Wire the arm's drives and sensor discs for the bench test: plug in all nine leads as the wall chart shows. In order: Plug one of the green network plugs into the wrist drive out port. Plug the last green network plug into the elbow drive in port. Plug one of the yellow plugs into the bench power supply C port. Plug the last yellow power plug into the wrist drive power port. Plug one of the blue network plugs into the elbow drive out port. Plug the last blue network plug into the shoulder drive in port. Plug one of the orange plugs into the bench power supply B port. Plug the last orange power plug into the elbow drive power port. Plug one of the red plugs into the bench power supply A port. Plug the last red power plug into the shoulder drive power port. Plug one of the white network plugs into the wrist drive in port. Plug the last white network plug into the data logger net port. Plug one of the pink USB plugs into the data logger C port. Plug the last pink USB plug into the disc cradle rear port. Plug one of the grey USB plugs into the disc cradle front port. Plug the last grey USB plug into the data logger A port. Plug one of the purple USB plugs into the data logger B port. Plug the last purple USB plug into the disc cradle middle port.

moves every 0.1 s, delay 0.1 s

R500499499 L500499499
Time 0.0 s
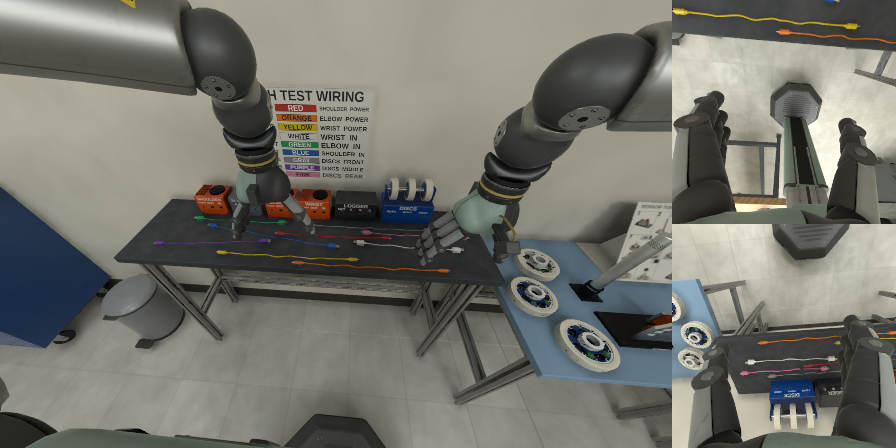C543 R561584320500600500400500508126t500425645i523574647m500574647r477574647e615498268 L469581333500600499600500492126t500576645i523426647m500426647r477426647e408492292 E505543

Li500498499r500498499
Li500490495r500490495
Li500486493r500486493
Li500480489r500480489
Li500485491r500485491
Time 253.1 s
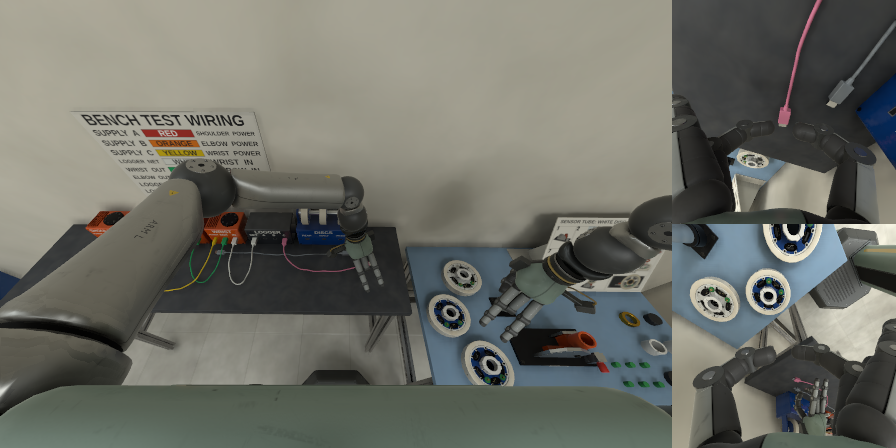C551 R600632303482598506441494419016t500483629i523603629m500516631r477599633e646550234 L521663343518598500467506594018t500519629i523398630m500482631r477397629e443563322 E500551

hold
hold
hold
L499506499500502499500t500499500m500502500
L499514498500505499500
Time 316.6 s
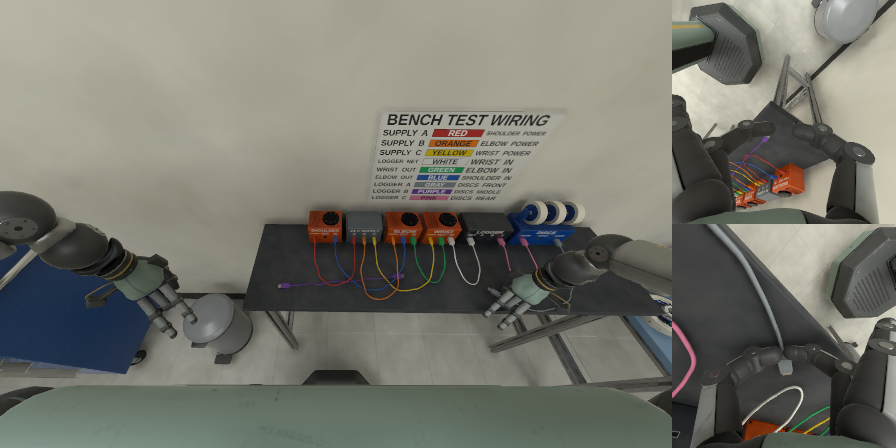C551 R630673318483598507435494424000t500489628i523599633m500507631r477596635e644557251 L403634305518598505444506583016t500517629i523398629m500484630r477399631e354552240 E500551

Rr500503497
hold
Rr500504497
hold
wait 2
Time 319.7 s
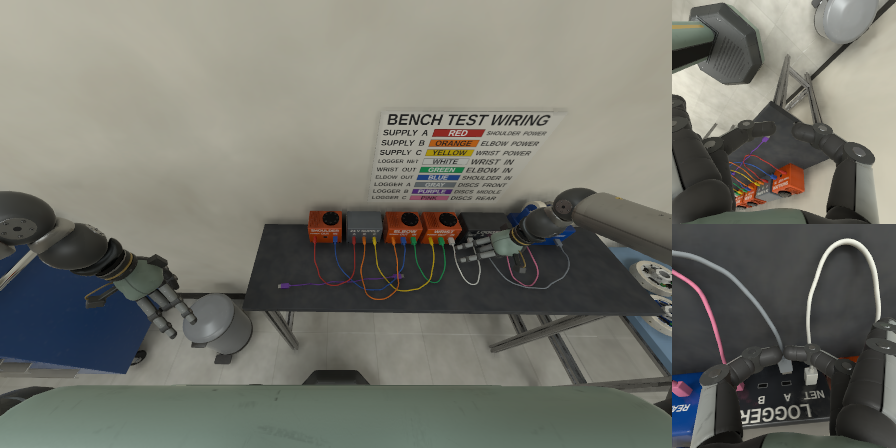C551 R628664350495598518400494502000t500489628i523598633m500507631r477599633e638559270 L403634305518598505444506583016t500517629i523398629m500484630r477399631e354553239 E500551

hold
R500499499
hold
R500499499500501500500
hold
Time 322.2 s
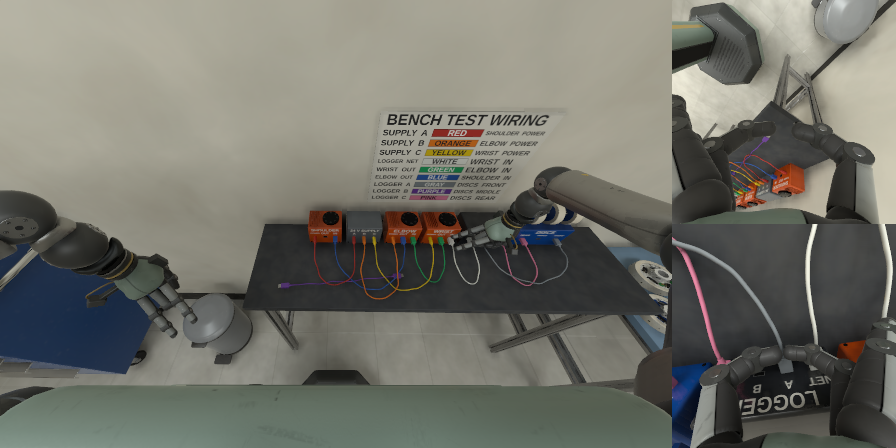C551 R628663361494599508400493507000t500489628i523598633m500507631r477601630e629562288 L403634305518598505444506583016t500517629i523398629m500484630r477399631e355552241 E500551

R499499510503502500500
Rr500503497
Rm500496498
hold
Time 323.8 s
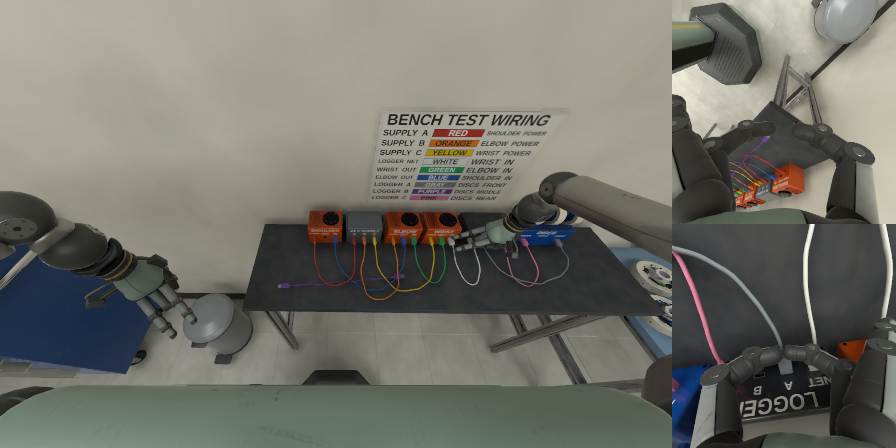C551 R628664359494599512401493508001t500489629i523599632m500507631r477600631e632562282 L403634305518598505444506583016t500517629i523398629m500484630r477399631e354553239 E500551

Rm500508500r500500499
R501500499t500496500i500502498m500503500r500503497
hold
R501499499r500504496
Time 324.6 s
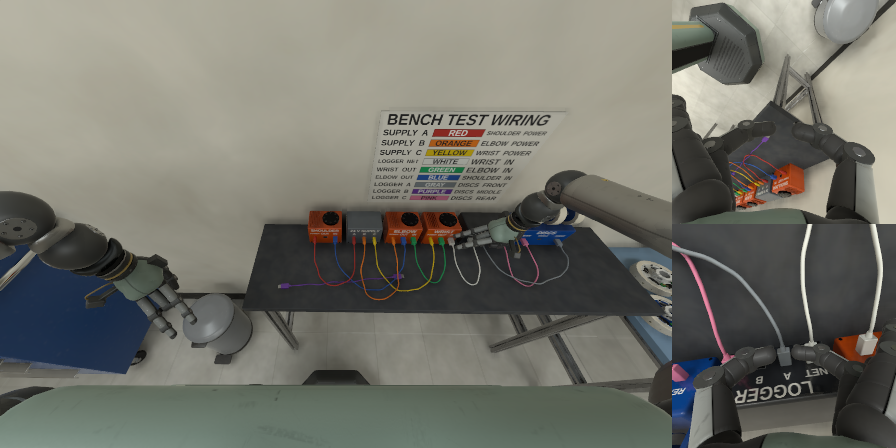C551 R627659358495599515400494507016t500482629i523603629m500516630r477600631e634560278 L403634305518598504444506583016t500517629i523398629m500484630r477399631e354552239 E500551

R471475469502487500500r500504496
R463479468501484500500r500503497
R454486475500482501500e504493492
R448493484499481501500e498495506
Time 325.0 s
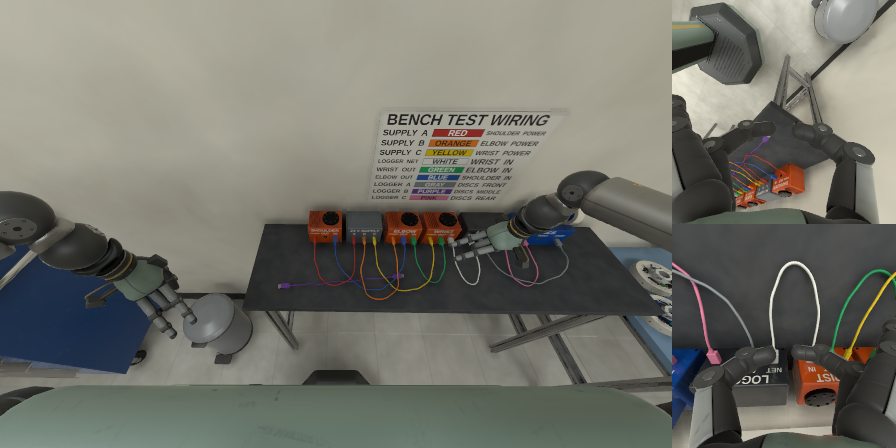C551 R614649345492598517401495486016t500482629i523603629m500516630r477601631e640556266 L403634305518598505444506583016t500517629i523398629m500484630r477399631e354553240 E500551

R446497490499481501500
R445499491499482500500
R444499491500482500500
R444499492500482501500
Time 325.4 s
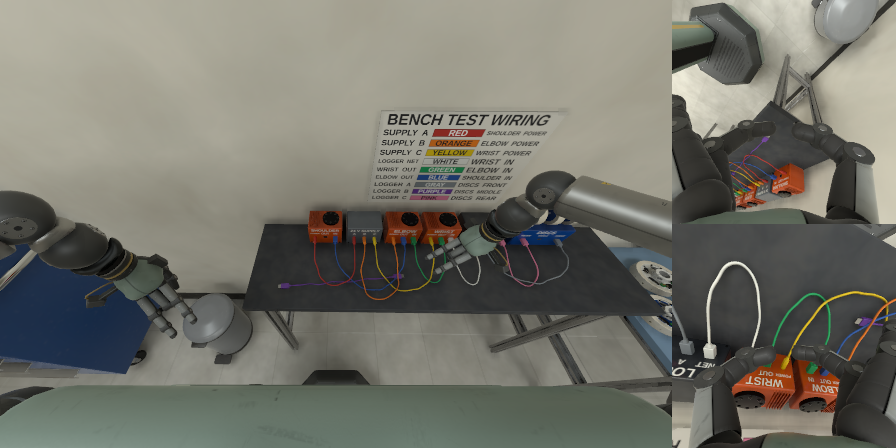C551 R590648340488598513409495459016t500482629i523603629m500516630r477601631e639555270 L403634305518598504444506583016t500517629i523398629m500484630r477399631e354552239 E500551

R445499492500482501500
R446500492500482501500
R445500492500482500500e478501533
R445499492500482500500
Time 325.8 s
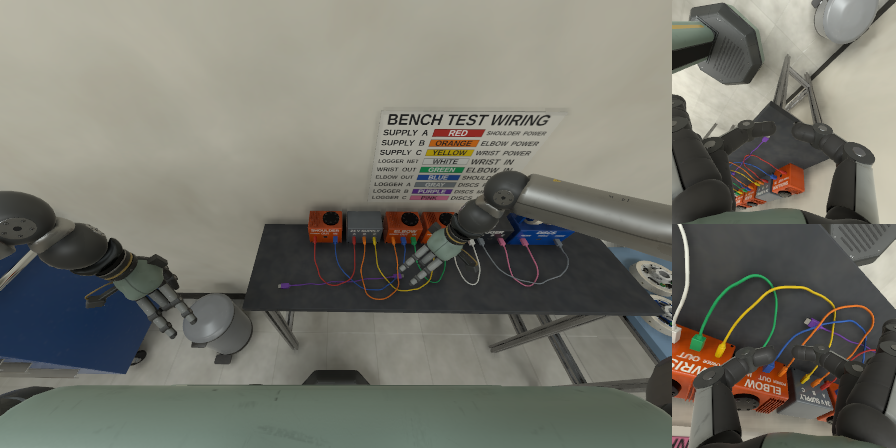C551 R566648337484598510424494436016t500482629i523603629m500516630r477601631e633557282 L403634305518598505444506583016t500517629i523398629m500484630r477399631e354553239 E500551

R446498492500482500500
R445499492499482501500
R444499492499482501500
R446500492500482500500e461501533
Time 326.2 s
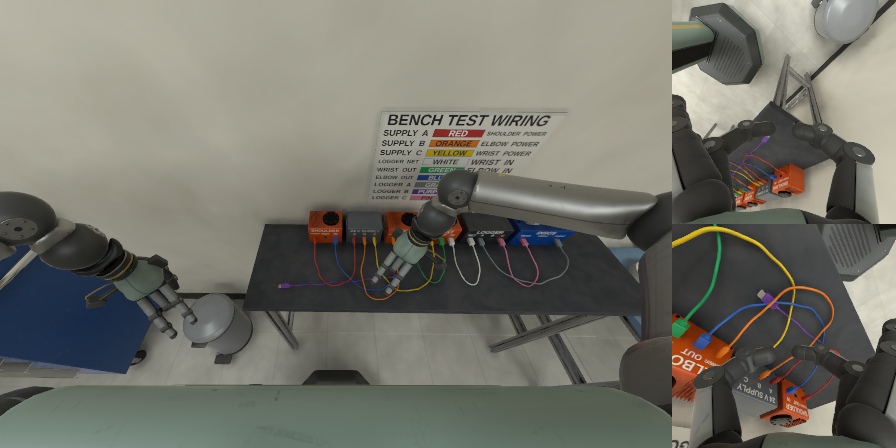C551 R542648334482598505444494417016t500482629i523603629m500516630r477601631e620558297 L403634305518598505444506583016t500517629i523398629m500484630r477399631e355552239 E500551

R446500492501482500500
R446499492500482501500
R446499492500482501500
R446499492500482500500
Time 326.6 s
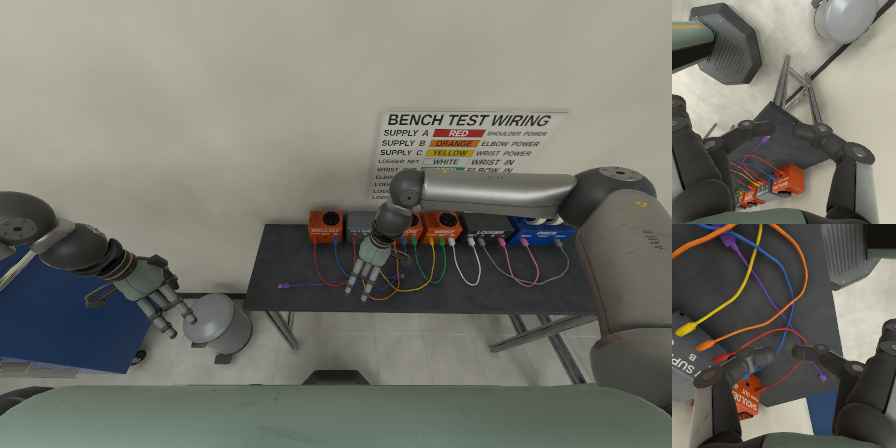C551 R518648330482598500468494405016t500482629i523603629m500516630r477601631e603559310 L403634305518598505444506583016t500517629i523398629m500484630r477399631e355553239 E500551

R448499492500483500500
R451499493500484500500
R462499494500487501500e463496510
R476499495500492501500e474496506
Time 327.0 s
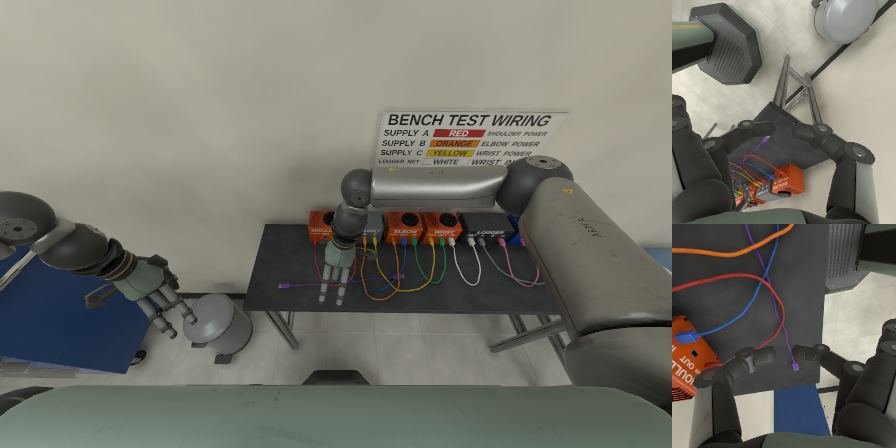C551 R496648327483598495493494400016t500482629i523603629m500516630r477601631e581560319 L403634305518598505444506583016t500517629i523398629m500484630r477399631e355552239 E500551

R490499498501496500500e489499502
R498499498
hold
hold
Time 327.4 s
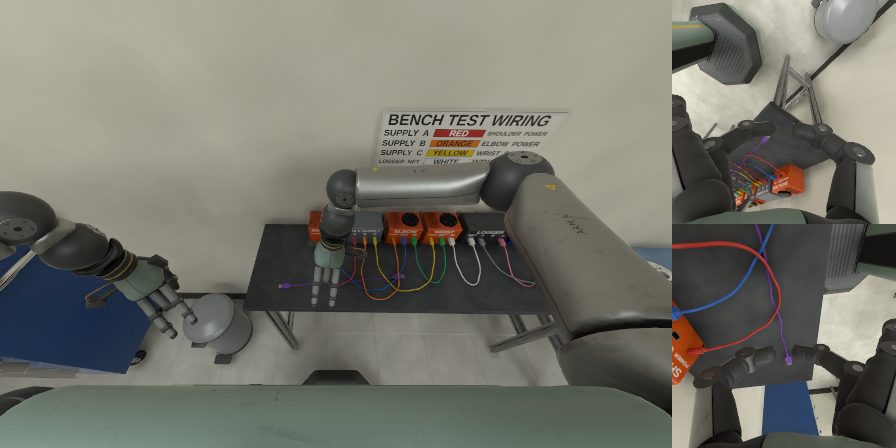C551 R491648326483598495499494400016t500482629i523603629m500516630r477601631e574559320 L403634305518598505444506583016t500517629i523398629m500484630r477399631e355552239 E500551

hold
hold
R502500500
hold
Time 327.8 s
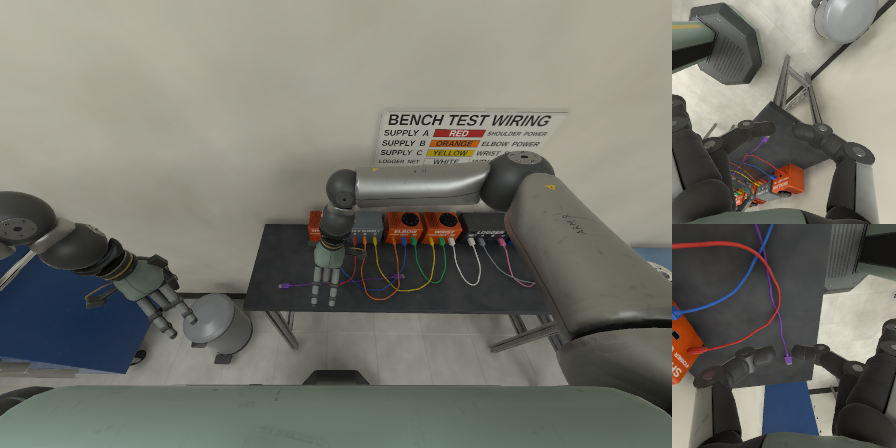C551 R491648326483598495499494400016t500482629i523603629m500516630r477601631e575559320 L403634305518598505444506583016t500517629i523398629m500484630r477399631e355552239 E500551

hold
hold
B500504500
B500514500
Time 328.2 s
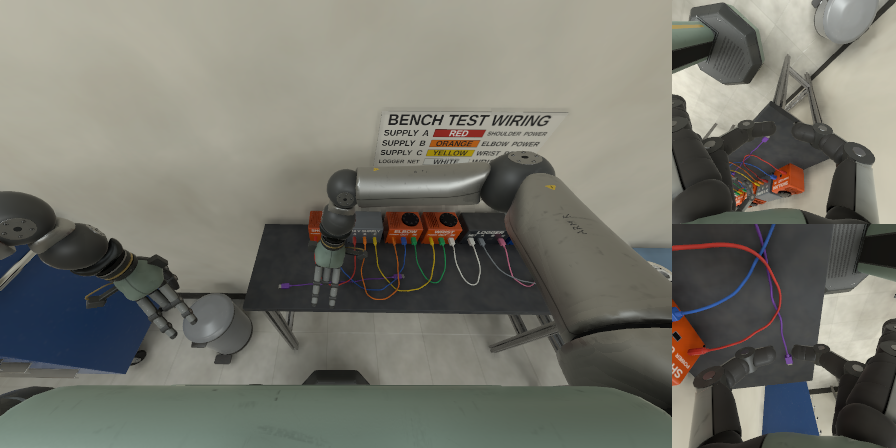C551 R491648327483598495498494400016t500482629i523603629m500516630r477601631e575559320 L403634305518598505444506583016t500517629i523398629m500484630r477399631e355552239 E500551

B500528500
R497499499500500500500 B500540500
B500548500
B500547500
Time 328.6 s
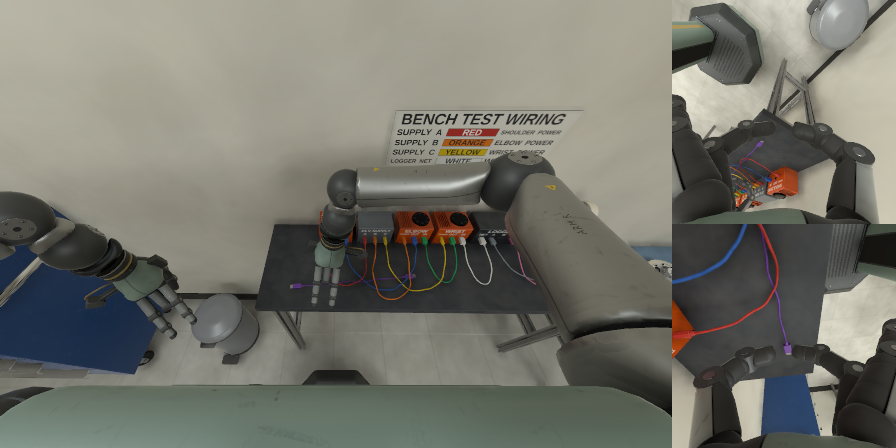C551 R491648327482598495498494400016t500482629i523603629m500516630r477601631e576559320 L402633305518598505444506583016t500517629i523398629m500484630r477399631e356553239 E500551

B500540501
B500528500
B500513500
hold
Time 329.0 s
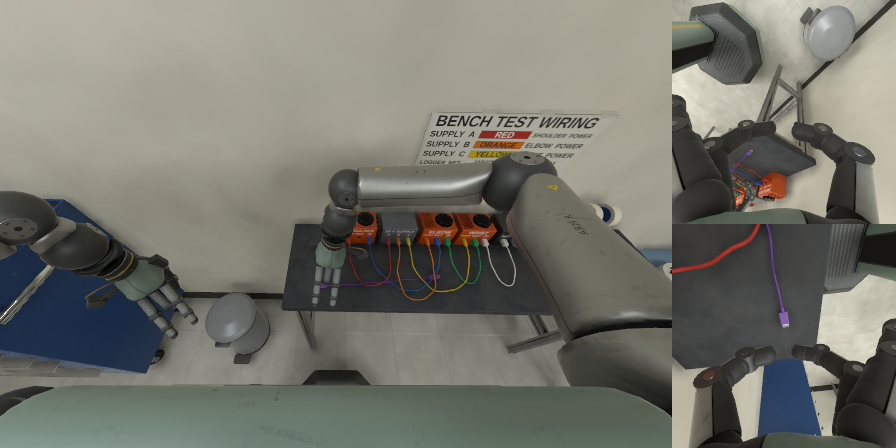C551 R493648327483598495498494400016t500482629i523603629m500516630r477601631e579559320 L405634305519598505444507583016t500517629i523398629m500484630r477399631e359552239 E500551

hold
hold
hold
hold
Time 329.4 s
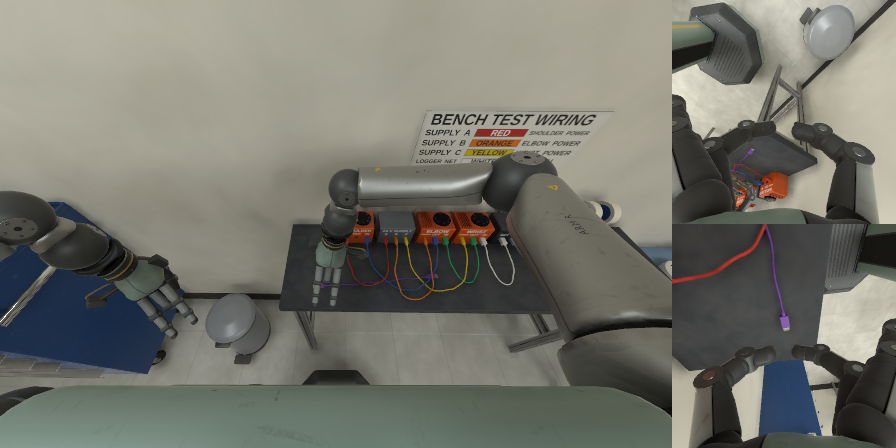C551 R491648327482598495498494400016t500482629i523603629m500516630r477601631e574559320 L403633305518598505444506583016t500517629i523398629m500484630r477399631e354552239 E500551

hold
hold
hold
hold
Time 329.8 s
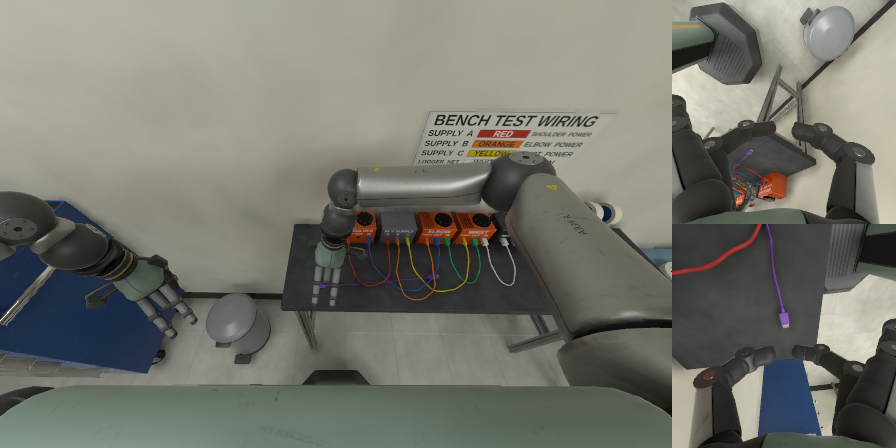C551 R492648327483598495498494400016t500482629i523603629m500516630r477601631e575559320 L404634305518598505444507583016t500517629i523398629m500484630r477399631e355552239 E500551

R502506499t500499500m500501500
R501514499m500502500
R502522498
R503527499t500499500
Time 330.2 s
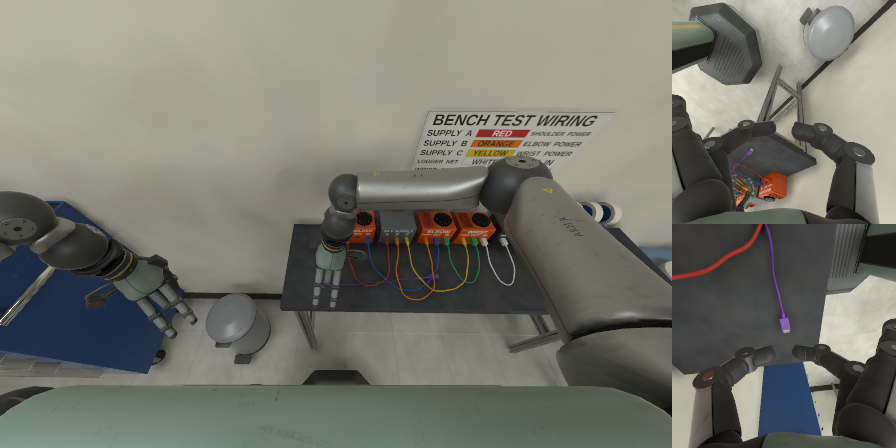C551 R492652327483598494499494400017t500482629i523603629m500517630r477601631e575561320 L403634305518598505444506583016t500517629i523398629m500484630r477399631e355552239 E500551

R504524499
R503516499
R502508499
R501503498
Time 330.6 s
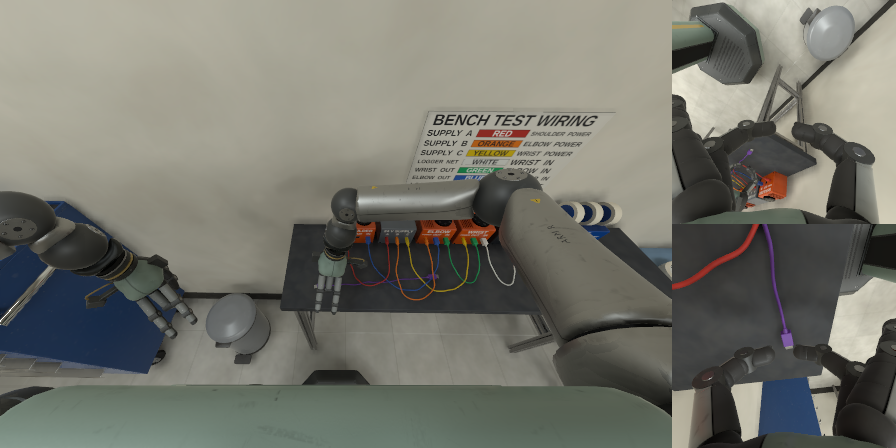C551 R493661327483598494498494400019t500481629i523603629m500518631r477601631e575567319 L403634305518598505444506583016t500517629i523398629m500484630r477399631e355552239 E500551

R501501498
hold
hold
hold
R501506498500497500500t500501500m500499500r500501499
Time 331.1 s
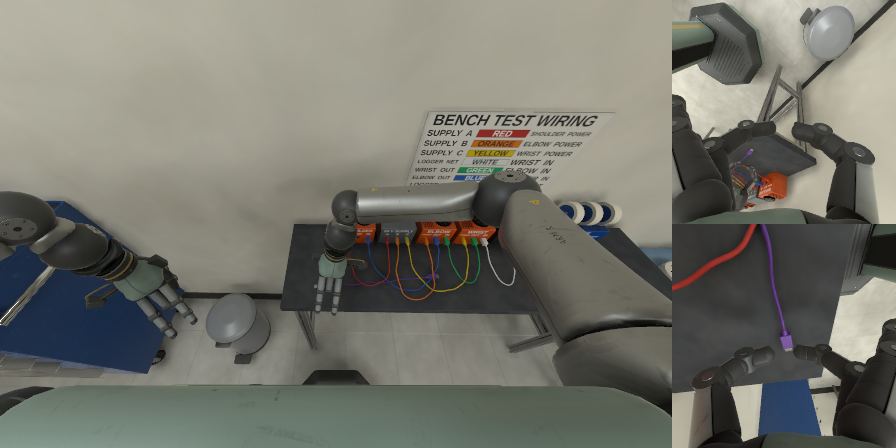C551 R493662327482598495498494400019t500481629i523603629m500518631r477601631e575568319 L403634305518598505444506583016t500517629i523398629m500484630r477399631e355552239 E500551

R501514497500494500500t500504498i500497502m500494497r500500499
R501519496500494500500t500501499i500500501m500498499r500502498
R500521496500495500500t500504498i500497502m500494497r500501499
R501518497500497500500t500499501i500502499m500502502r500504496
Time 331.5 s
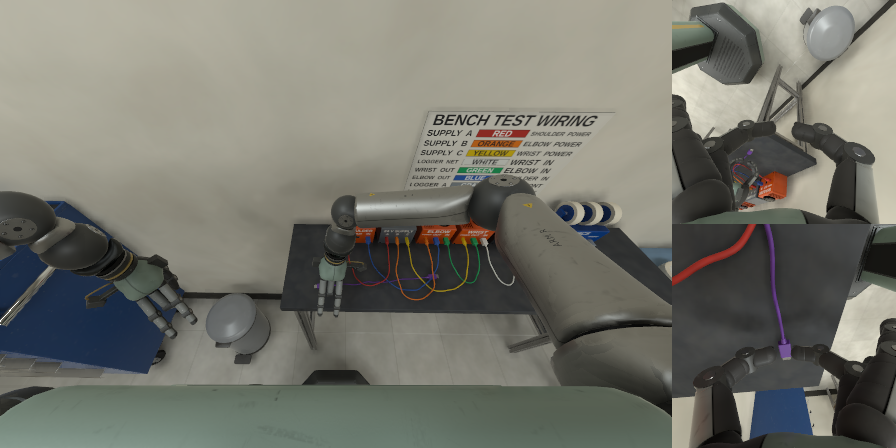C551 R493667326483598493505494400014t500483628i523601630m500514629r477599633e573570319 L403634305518598505444506583016t500517629i523398629m500484630r477399631e355552239 E500551

R501511499
R501505499m500503502
hold
Rr500504496
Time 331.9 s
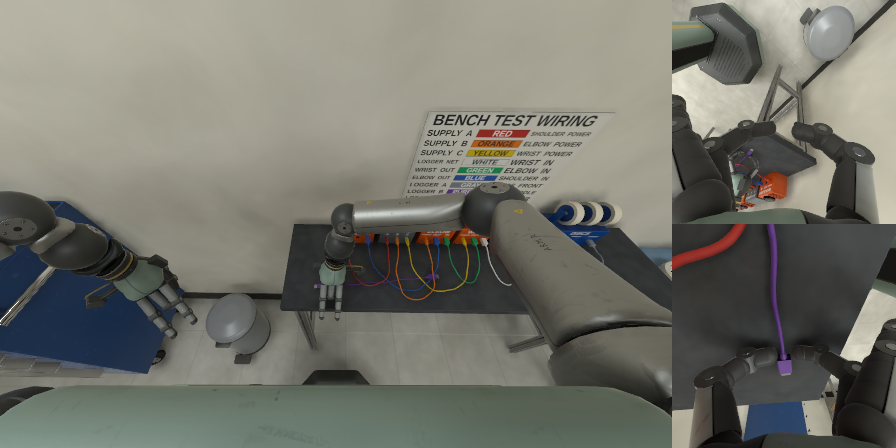C551 R493673326483598493508494400014t500484628i523603629m500515630r477598633e572573318 L403634305518598505444506583016t500517629i523398629m500484630r477399631e355552239 E500551

hold
Rt500501501m500498500
R500500498t500504501m500495500
R498500498
Rm500495500
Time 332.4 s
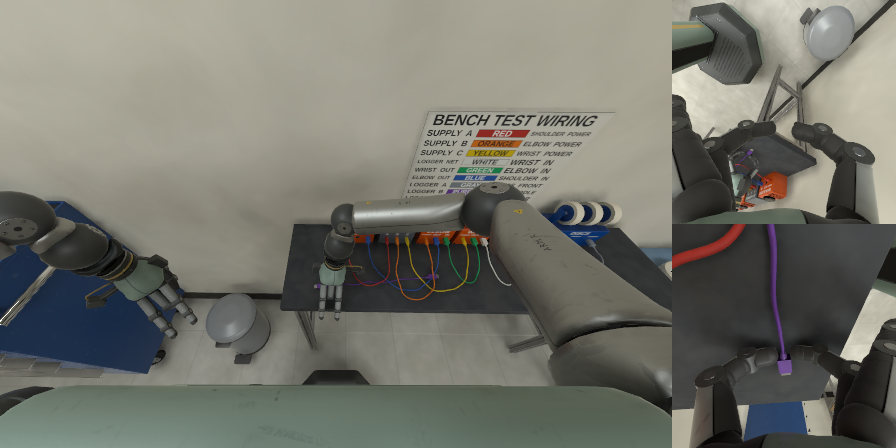C551 R492673326483598493508494400010t500485628i523603629m500513630r477598633e572573318 L403634305518598505444506583016t500517629i523398629m500484630r477399631e355552239 E500551

Rt500503501m500495500
Rm500495500
Rt500503501m500495500
Rt500498501m500499500
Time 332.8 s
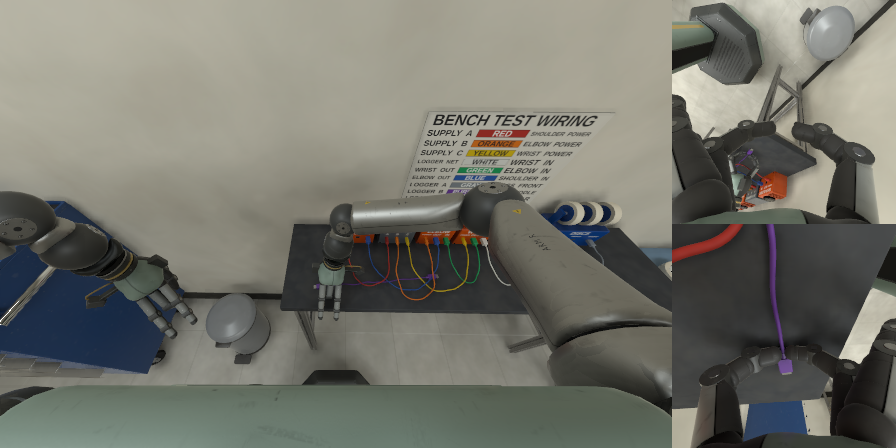C551 R492673326483598493508494400002t500489629i523603629m500508631r477598633e572573318 L403634305518598505444506583016t500517629i523398629m500484630r477399631e355552239 E500551

Rt500502499i500499501m500494497r500503497
Ri500497502r500502498
Rt500503499i500496503r500501499
Ri500497503r500501499
Ri500495504
Ri500495504
Ri500497503r500502498
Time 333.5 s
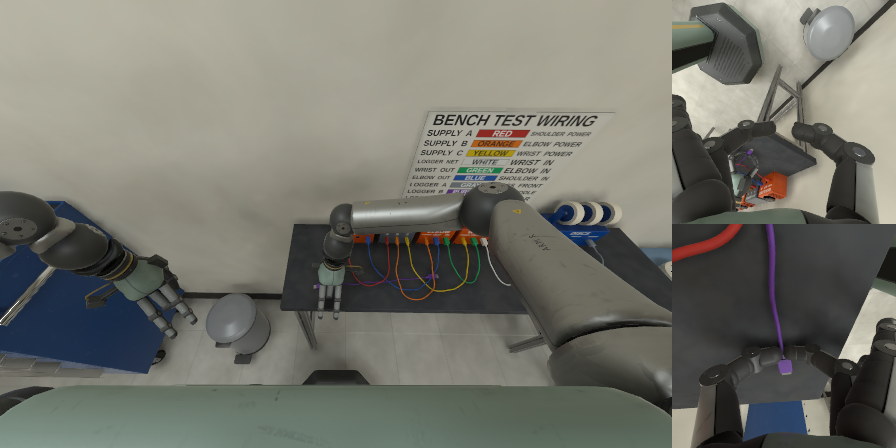C551 R492673326483598493508494400000t500489628i523598633m500507630r477595635e572573318 L403634305518598505444506583016t500517629i523398629m500484630r477399631e355552239 E500551

Ri500498502
hold
Ri500501499
hold
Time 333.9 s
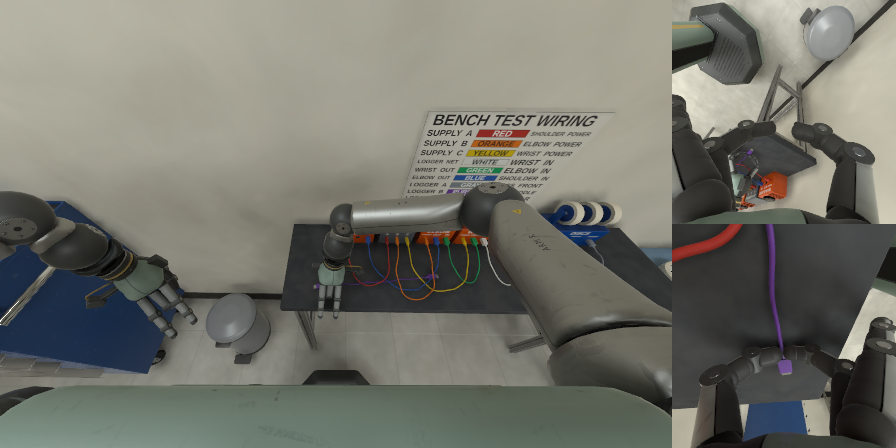C551 R492673326483598493508494400000t500489628i523595636m500507630r477593637e572573318 L403634305518598505444506583016t500517629i523398629m500484630r477399631e355552239 E500551

hold
Ri500503497r500504497
Ri500504497
Ri500504497
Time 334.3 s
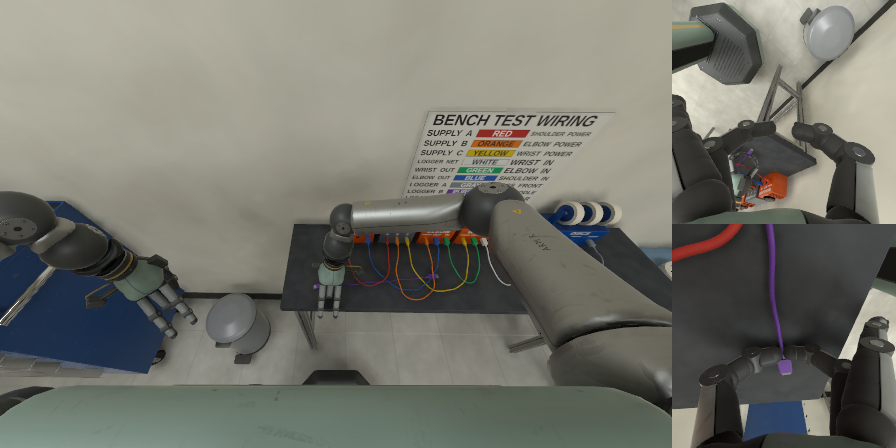C551 R492673326483598493508494400000t500489628i523593637m500507630r477593637e572573318 L403634305518598505444506583016t500517629i523398629m500484630r477399631e355552239 E500551

hold
Ri500503497r500503497
Ri500503497r500503497
hold
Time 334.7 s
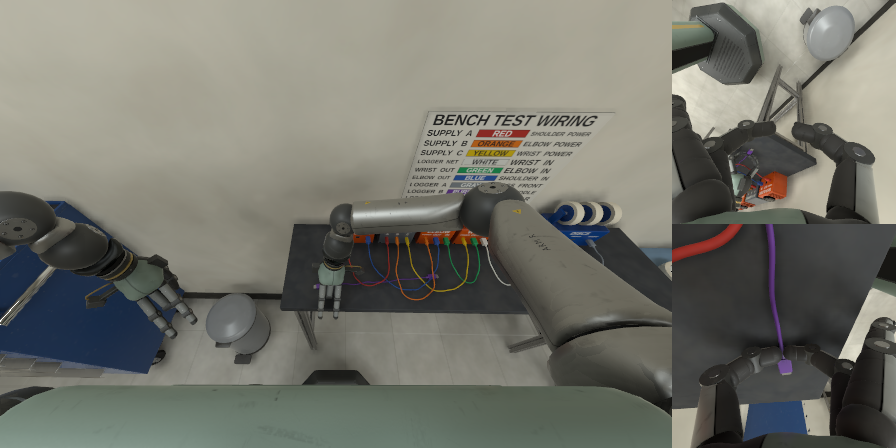C551 R492673326483598493508494400000t500489628i523596635m500507630r477595636e572573318 L403634305518598505444506583016t500517629i523398629m500484630r477399631e355552239 E500551

hold
hold
R501492498
R501482499
R499469501i500504497r500504497
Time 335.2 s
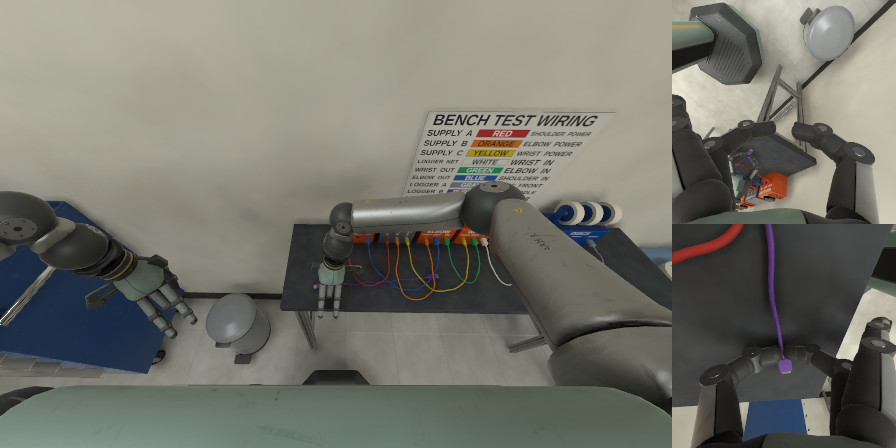C551 R492671325483598493508494400000t500489628i523595636m500507631r477594637e572573318 L403634305518598505444506583016t500517629i523398629m500484630r477399631e355552239 E500551

R495461504
R485467512500502500500
R475477520500504500500i500503497r500503497e472484506
R469485526500504500500i500503497r500503497
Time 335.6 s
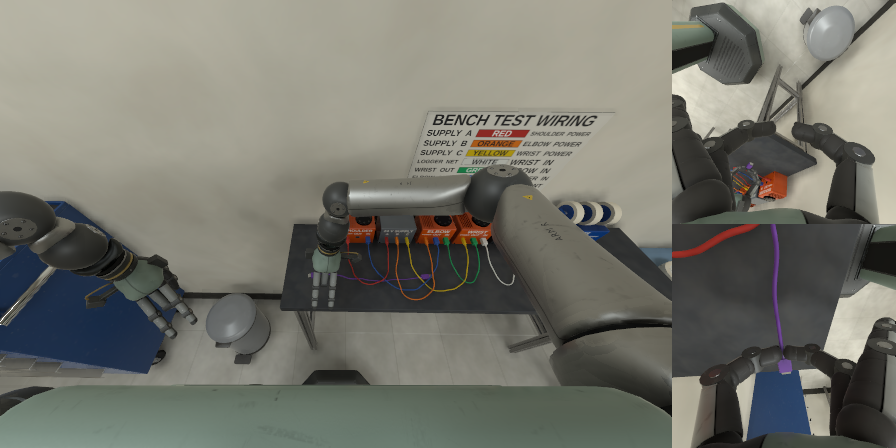C551 R487657329483598493506494400000t500489628i523598633m500507631r477597634e570565320 L403634305518598505444506583016t500517629i523398629m500484630r477399631e355552239 E500551

R467488527500505500500i500503497r500503497
R468486526500505500500
R472482523501504500500
R479472517501504500500e472481499
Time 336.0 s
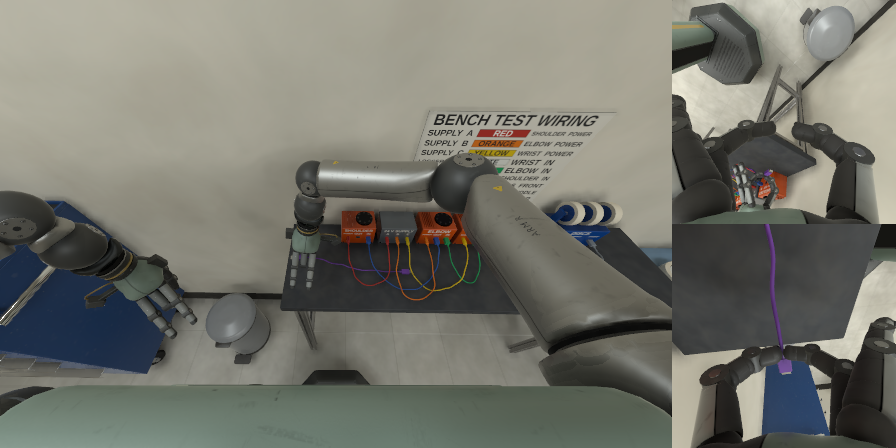C551 R473651341483598494499493400000t500489628i523597634m500507631r477596635e555561321 L403634304518598504444507583016t500517629i523398629m500484630r477399631e355552239 E500551

R484463510501504501500e482472500
R490458505501503501500e490466501
R493458501500502500500e492464499
R494457500500502500500e491468497
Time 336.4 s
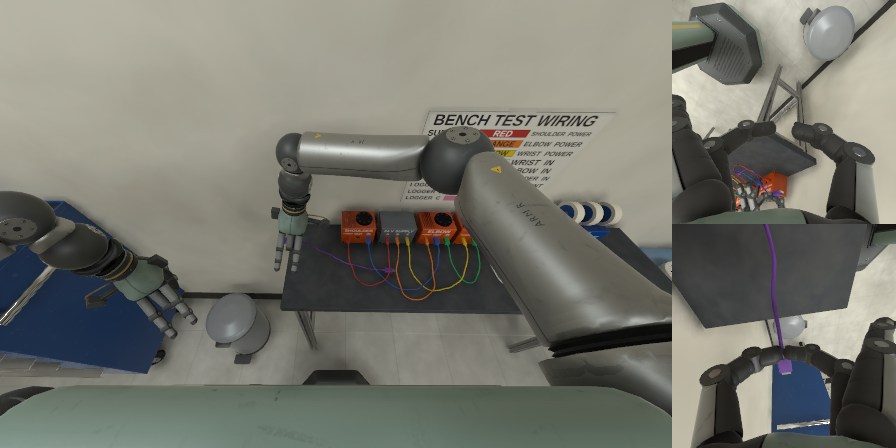C551 R466635345482598496494494400000t500489629i523597634m500507631r477596635e547550321 L404634304518598505444506583016t500517629i523398629m500484630r477399631e355553239 E500551

R495458500500502500500e493470496
R496460500500502501500e493469495
R497463500500502500500e493472494
R498468500e493475493
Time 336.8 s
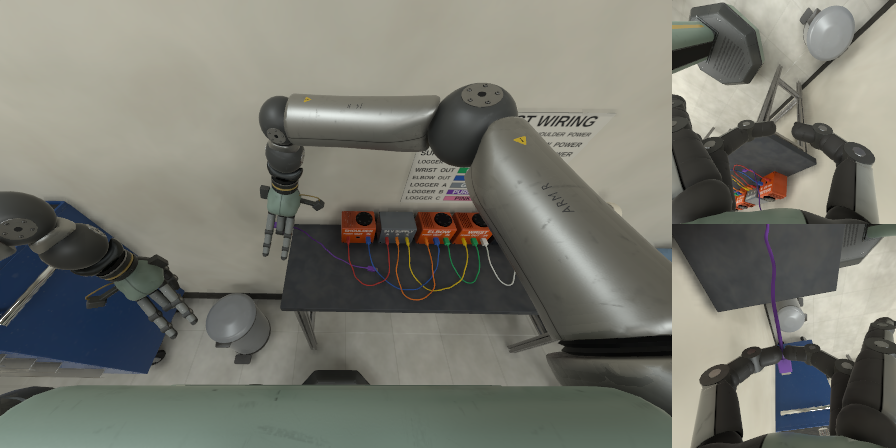C551 R464618346482598496491494401000t500489629i523597634m500507631r477596635e545535320 L404634305518598505444506583016t500517629i523398629m500484630r477399631e355552239 E500551

R498471499e494477493
R499475499e495482494
R500478499e496486495
R501481499e497485494
